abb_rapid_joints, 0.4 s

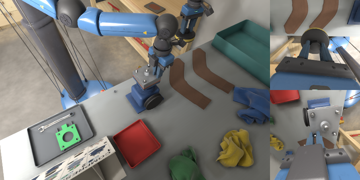R joints -18 54 42 0 -96 131, 684 -24 1078, 0 0 -100, -92 39 0, 12. L joints 8 49 56 0 -105 135, 689 298 1107, 0 0 -100, -60 -80 0, 36. Torso joints 829. Base. Camera 827 -452 1589, -29 49 -82, 86 51 0
T_ROB_R: MoveAbsJ [-17.6,53.6,42.2,0.1,-95.7,130.6], vmax, fine, tool0;
T_ROB_R: g_MoveTo 12.2;
T_ROB_L: MoveAbsJ [7.8,48.9,56.4,0.2,-105.3,135.1], vmax, fine, tool0;
T_ROB_L: g_MoveTo 36.1;
Set_torso [828.9];
Set_base [0.0,0.0,0.0];

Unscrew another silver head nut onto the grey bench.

T_ROB_R: MoveAbsJ [-17.7,53.4,42.6,0.0,-96.0,79.7], vmax, fine, tool0;
T_ROB_R: g_MoveTo 0.0;
T_ROB_L: MoveAbsJ [7.8,48.8,56.8,0.2,-105.5,135.1], vmax, fine, tool0;
T_ROB_L: g_MoveTo 0.0;
Set_base [-0.1,0.0,0.0];
